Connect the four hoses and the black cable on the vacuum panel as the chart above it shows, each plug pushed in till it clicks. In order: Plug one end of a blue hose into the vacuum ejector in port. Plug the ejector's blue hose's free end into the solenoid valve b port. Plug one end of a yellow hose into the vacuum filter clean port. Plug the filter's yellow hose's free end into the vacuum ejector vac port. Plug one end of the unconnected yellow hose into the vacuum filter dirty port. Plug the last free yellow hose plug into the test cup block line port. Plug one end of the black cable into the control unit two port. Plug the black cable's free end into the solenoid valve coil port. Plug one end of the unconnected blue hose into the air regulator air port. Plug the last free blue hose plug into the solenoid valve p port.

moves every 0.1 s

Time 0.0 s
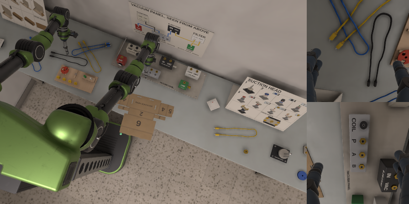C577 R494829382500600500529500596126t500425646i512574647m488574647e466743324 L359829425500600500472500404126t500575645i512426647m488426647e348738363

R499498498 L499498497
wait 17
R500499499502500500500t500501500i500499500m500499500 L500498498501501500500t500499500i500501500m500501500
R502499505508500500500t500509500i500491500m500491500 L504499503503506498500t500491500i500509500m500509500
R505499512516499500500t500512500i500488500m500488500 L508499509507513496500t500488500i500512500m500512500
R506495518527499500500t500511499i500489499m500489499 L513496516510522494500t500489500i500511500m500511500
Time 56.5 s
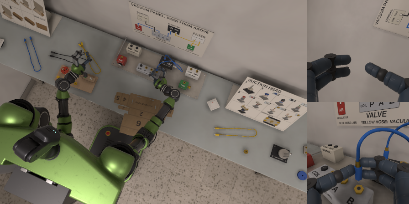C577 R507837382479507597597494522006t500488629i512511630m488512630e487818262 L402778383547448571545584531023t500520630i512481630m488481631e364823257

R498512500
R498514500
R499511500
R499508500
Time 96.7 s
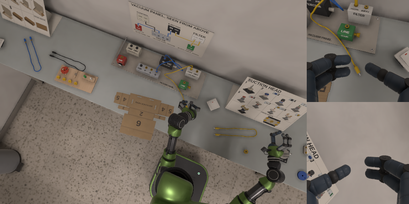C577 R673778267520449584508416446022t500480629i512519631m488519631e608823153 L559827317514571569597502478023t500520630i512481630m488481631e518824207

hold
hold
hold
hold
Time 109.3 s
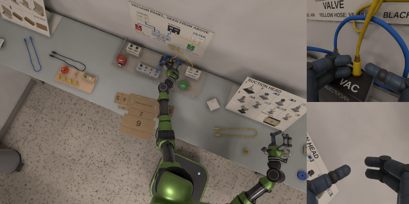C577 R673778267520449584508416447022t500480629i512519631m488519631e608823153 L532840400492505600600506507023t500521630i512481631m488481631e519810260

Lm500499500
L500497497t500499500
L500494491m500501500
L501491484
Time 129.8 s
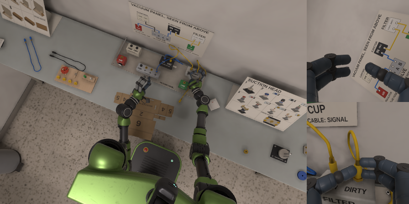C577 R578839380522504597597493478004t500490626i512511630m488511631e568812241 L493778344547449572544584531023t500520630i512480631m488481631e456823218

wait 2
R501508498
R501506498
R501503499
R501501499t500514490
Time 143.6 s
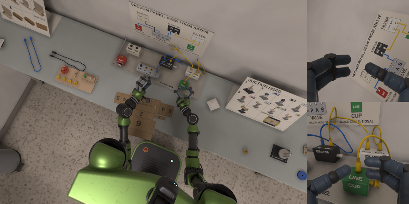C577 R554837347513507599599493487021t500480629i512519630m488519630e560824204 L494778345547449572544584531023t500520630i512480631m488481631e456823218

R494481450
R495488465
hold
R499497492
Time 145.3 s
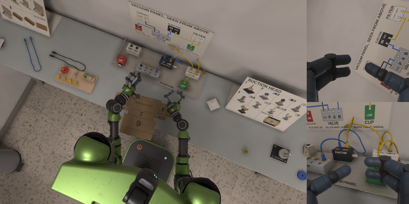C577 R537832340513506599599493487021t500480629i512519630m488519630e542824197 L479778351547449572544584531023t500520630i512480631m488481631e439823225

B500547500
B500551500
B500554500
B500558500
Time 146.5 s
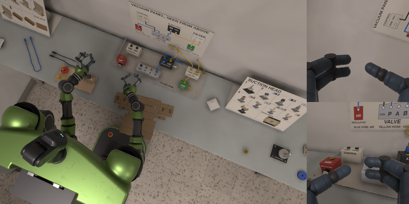C577 R462832371513506599599493487021t500480629i512519630m488519630e469824227 L404778382547449572544584531023t500520630i512480631m488481631e366823256

B500574500
B500574500
B500574500
B500573500
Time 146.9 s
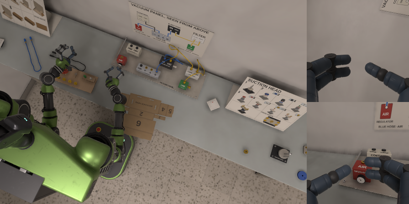C577 R433832383513506599599493487021t500480629i512519630m488519630e440824239 L375778394547449572544584531023t500520630i512480631m488481631e337823268

B500572500
B500570500
B500568500
B500566500
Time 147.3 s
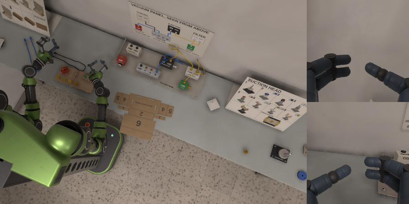C577 R405832395513506599599493487021t500480629i512519630m488519630e412824251 L347778406547449572545584531023t500520630i512480631m488481631e309823279

B501564499
B501560499
B500557500
B499553500
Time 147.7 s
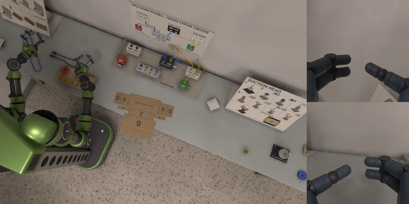C577 R382832405513506599599493487021t500480629i512519630m488519630e388824261 L323778416547449572545584531023t500520630i512480631m488481631e285823289

B500550500
B500545500
B500541500
B500537500
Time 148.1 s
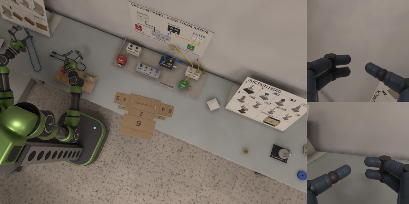C577 R363832412513506599599493487021t500480629i512519630m488519630e370824268 L305778423547449572545584531023t500520630i512480631m488481631e267823297

B500532500
B500527500
B500522500
B500517500
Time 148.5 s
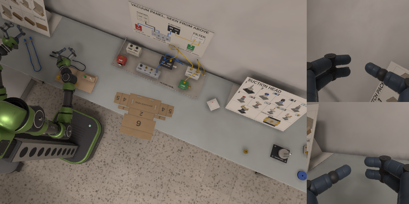C577 R352832417513506599599493487021t500480629i512519630m488519630e359824273 L293778428547449572545584531023t500520630i512480631m488481631e256823302

B500511500
B500506500
hold
hold
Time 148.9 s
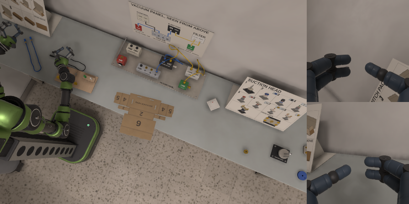C577 R349832418513506599599493487021t500480629i512519630m488519630e356824274 L291778429547449572545584531023t500520630i512480631m488481631e253823303

hold
hold
hold
R496500499502497493500
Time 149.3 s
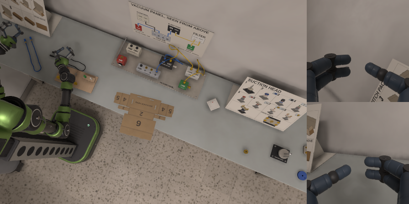C577 R350832418513506599599493487021t500480629i512519630m488519630e356824274 L291778429547449572544584531023t500520630i512480631m488481631e253823303

R494501500504494485500
R491502500506490475500
R488502501508487468500
R486502501509484464500
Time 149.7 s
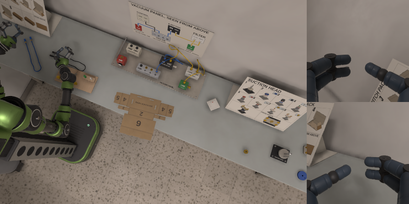C577 R347832418505498600596472494021t500480629i512519630m488519630e356824276 L291778429547449572544584531023t500520630i512480631m488481631e253823303

R485503501510483462500
R486503501510482462500
R486503501511482462500
R486503501511481463500
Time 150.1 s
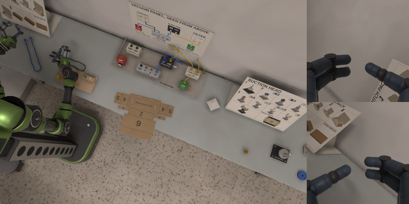C577 R342833419484489598576436506021t500480629i512519630m488519630e356824279 L291778429547449572544584531023t500520630i512480631m488481631e253823303

R487503501511481463500
R487503502511480463500
R487502502511480463500
R488503502510479464500
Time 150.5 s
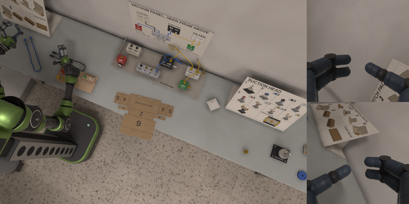C577 R337834420459489590543410509021t500480629i512519630m488519630e357824285 L291778429547449572544584531023t500520630i512480631m488481631e253823303

R488503502510479464500
R489504502510478464500
R489504502510477464500
R489504502509477465500
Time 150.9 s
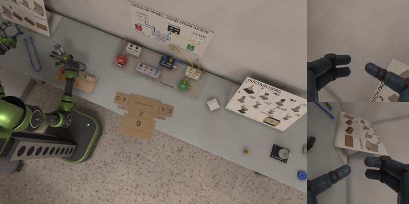C577 R333836420436500577503400503021t500480629i512519630m488519630e358824292 L291778429547449572544584531023t500520630i512480631m488481631e253823303

R489505502509476465500
R489505503509476465500
R489506503509475465500
R488506503508475466500
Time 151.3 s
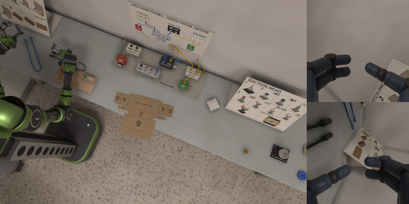C577 R329838421422521559466406489021t500480629i512519630m488519630e358822301 L291778429547449572544584531023t500520630i512480631m488481631e253823303

R489506502507475466500
R489506502507474466500
R489506502507474466500
R488506502506473466500
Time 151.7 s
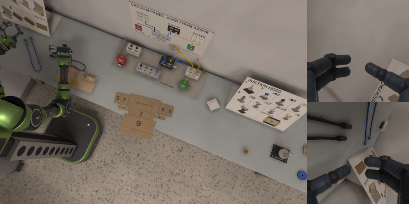C577 R325841421421547539441426469021t500480629i512519630m488519630e357819310 L291778429547449572544584531023t500520630i512480631m488481631e253823303

R488506501505474466500
R488505501505473466500
R488505501505473467500
R488505501504473467500
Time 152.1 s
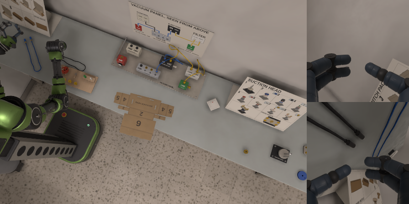C577 R322844422434572521431452446021t500480629i512519630m488519630e353816317 L291778429547449572545584531023t500520630i512480631m488481631e253823303

R488505500503473467500
R488504500503473466500
R487505499503473466500
R487504499503473466500
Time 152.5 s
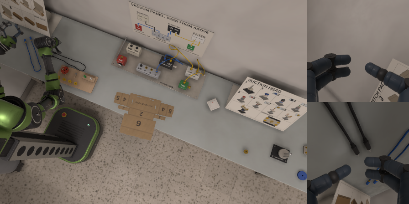C577 R319846422460592507438479425021t500480629i512519630m488519630e347813322 L291778429547449572545584531023t500520630i512480631m488481631e253823303

R487505499502474467500
R490503499501478473500
R492502498501483479500
hold
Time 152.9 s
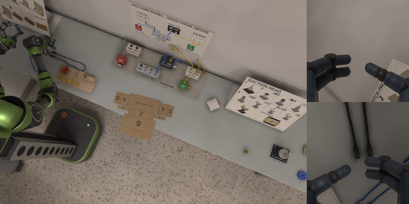C577 R316848422490599502455497411021t500480629i512519630m488519630e340811325 L291778429547449572545584531023t500520630i512480631m488481631e253823303

R498500498501495494500
hold
R501500499500499499500
hold
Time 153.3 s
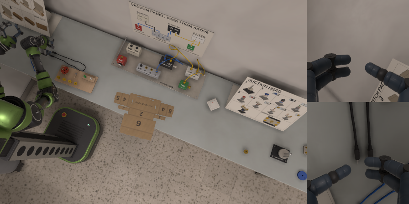C577 R315848421495600502459500409021t500480629i512519630m488519630e339811325 L291778429547449572545584531023t500520630i512480631m488481631e253823303

hold
R502506499
R504513500
R506519500500501500500
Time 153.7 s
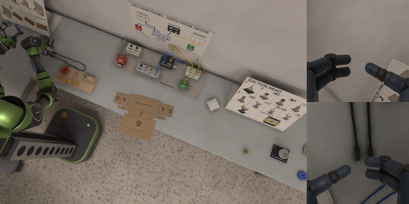C577 R316850422496600502460500408021t500480629i512519630m488519630e340811324 L291778429547449572545584531023t500520630i512480631m488481631e253823303

R507521500
R505521500
R504520500
R503515502
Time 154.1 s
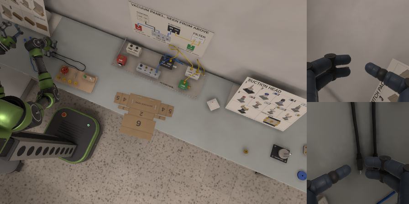C577 R317856422496600502459500409021t500480629i512519630m488519630e340812324 L291778429547449572545584531023t500520630i512480631m488481631e253823303

R503509504
R503505506
R504503507
R504506506
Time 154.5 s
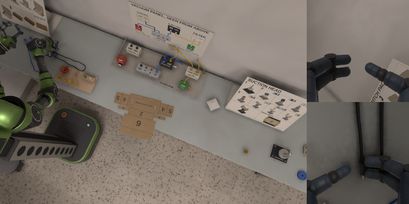C577 R318859424496600502459500409021t500480629i512519630m488519630e341811325 L291778429547449572545584531023t500520630i512480631m488481631e253823303

R504508505t500504500i500496500m500496500
R503508503i500495500
R502509501t500505500m500496500
Rt500505500i500495500m500496501
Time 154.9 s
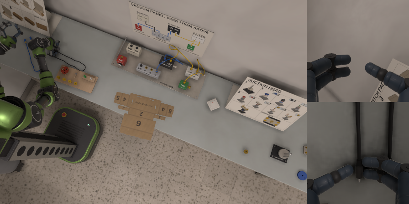C577 R319861426496600502459500409013t500485628i512515630m488515630e341810326 L291778429547449572545584531023t500520630i512480631m488481631e253823303

R501505498i500495500
Rt500503501m500496500
Rt500500501i500499500m500499499
Rt500504498i500497499m500496498
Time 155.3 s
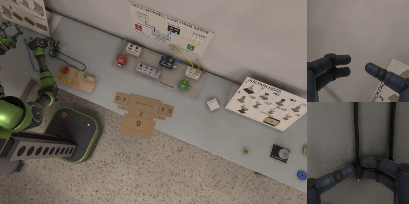C577 R319861426496600503459501409008t500487628i512512630m488513631e341810326 L291778429547449572545584531023t500520630i512480631m488481631e253823303

Rt500507495i500495497m500494496
Rt500508495i500494497m500493496
hold
R501502498t500507497
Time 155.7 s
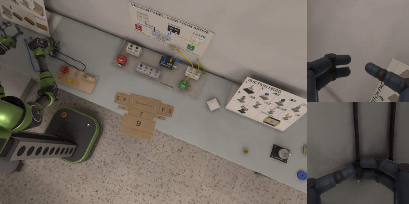C577 R319861426496600502459500409006t500488627i512511629m488512630e341810326 L291778429547449572545584531023t500520630i512480631m488481631e253823303

R501496498i500494498
R502488499500501502500
R507478503502505507500
R513468509504510513500
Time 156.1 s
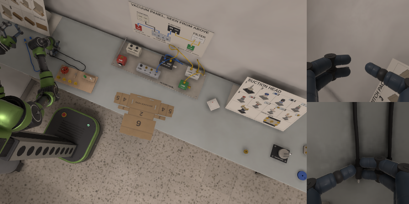C577 R320859426494600503458500409006t500489627i512511630m488512630e341810326 L291778429547449572545584531023t500520630i512480631m488481631e253823303

R521459515505516521500
R527450520507520527500
R532444522508522532500
R535441523509523533500
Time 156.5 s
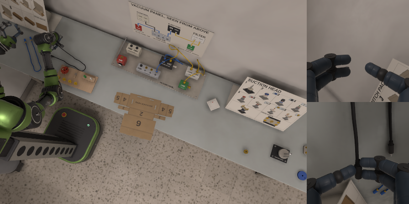C577 R326845432470595513442493419006t500489627i512511630m488512630e347810328 L291778429547449572545584531023t500520630i512480631m488481631e253823303

R536440522509523534500
R537439521510523535500
R538440519509523535500
R539441518509522536500
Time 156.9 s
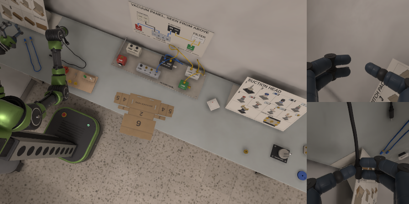C577 R337826440443575533429475434006t500489627i512511630m488512630e356810329 L291778429547449572545584531023t500520630i512480631m488481631e253823303

R541443516509522536500
R543446514508522536500
R545450511507521536500
R548454508506521537500
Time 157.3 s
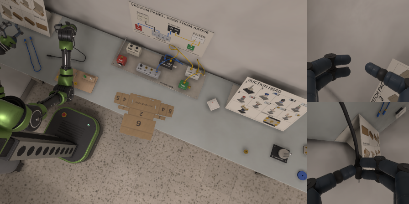C577 R350808445430546554429452448006t500488627i512511630m488512630e364810329 L291778429547449572544584531023t500520630i512480631m488481631e253823303

R553462504505520537500
R559470499504520538500
R567482492502520538500
R573492485500520538500
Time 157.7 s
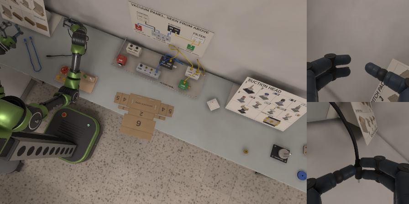C577 R368797447431515571443428460006t500488627i512511630m488512630e371811325 L291778429547449572544584531023t500520630i512480631m488481631e253823302

R577503480498519537500
R579509476497518536500
R578515474497517535500
R578518473497517534500
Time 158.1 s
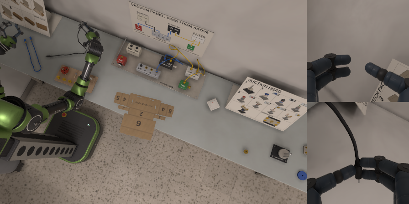C577 R392798440446492584470409471006t500488627i512511630m488512630e377814317 L291778429547449572544584531023t500520630i512480631m488481631e253823302

R576520472496517533500
R576521471496517533500
R575522471497516533500
R574523471497516533500
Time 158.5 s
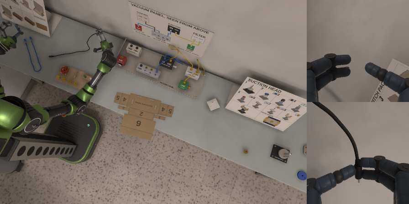C577 R417804432468479592500402478006t500488627i512511630m488512630e382815311 L291778429547449572544584531023t500520630i512480631m488481631e253823303

R573524471498517534500
R573525471498517534500
R572526472498517536500
R570526473498517537500
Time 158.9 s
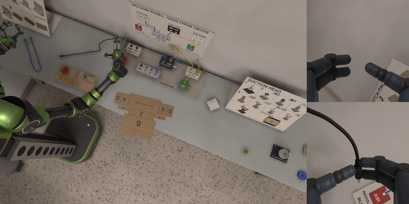C577 R441812423494474596532408478006t500488627i512511630m488512630e387815307 L291778429547449572544584531023t500520630i512480631m488481631e253823303

R564526477498517539500
R557525483499516539500
R546524491500515540500
R537522498501513540500
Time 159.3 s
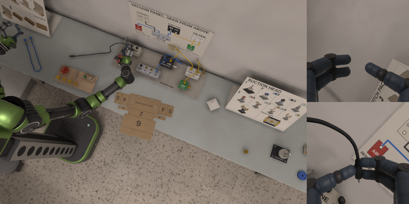C577 R461821418521479595563428470006t500488627i512511630m488512630e392813307 L291778429547449572544584531023t500520630i512480631m488481631e253823303

R528521504501512541500
R521520509502511541500
R516518513502511541500
R512518514502510540500
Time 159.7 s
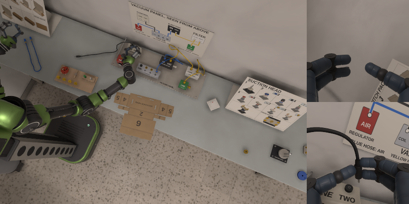C577 R470828420540491591584463460006t500488627i512511630m488512630e395810309 L291778429547449572544584531023t500520630i512480631m488481631e253823303

R509514513501508534500
R505510510501506526500
R503506506501504516500
hold
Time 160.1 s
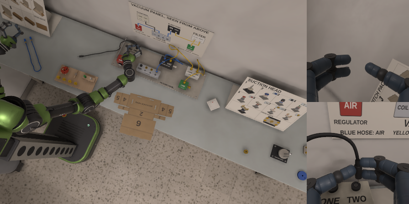C577 R473832423548504588588491453006t500488627i512511630m488512630e397808312 L291778429547449572544584531023t500520630i512480631m488481631e253823302

hold
hold
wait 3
R498498499
hold
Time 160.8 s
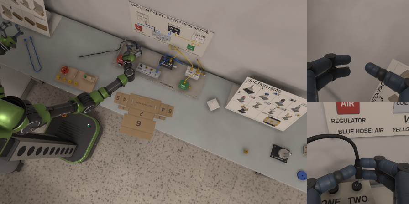C577 R473833424548505587588494452006t500488627i512511630m488512630e397808313 L291778429547449572544584531023t500520630i512480631m488481631e253823302

hold
hold
hold
hold
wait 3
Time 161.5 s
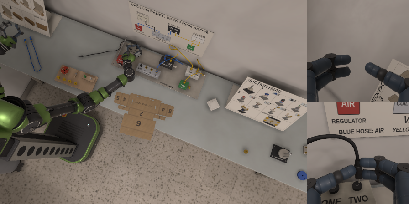C577 R473833424548505587588493452006t500488627i512511630m488512630e397808313 L291778429547449572544584531023t500520630i512480631m488481631e253823302

hold
hold
R499499502500500501500
R498500504501499502500
R498503505
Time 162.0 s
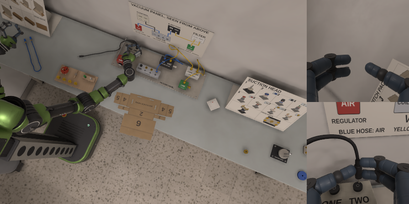C577 R473833424548505588588495452006t500488627i512511630m488512630e397808313 L291778429547449572544584531023t500520630i512480631m488481631e253823302

R498505503
R499504501500500501500
hold
hold
R499499499
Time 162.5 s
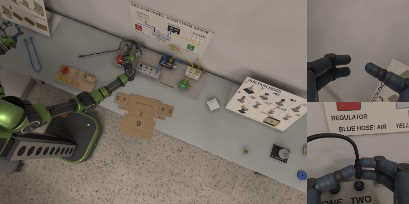C577 R473834425548506588588496453006t500488627i512511630m488512630e398807314 L291778429547449572544584531023t500520630i512480631m488481631e253823302

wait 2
R499501499
R499502499
R499503500
R499504500
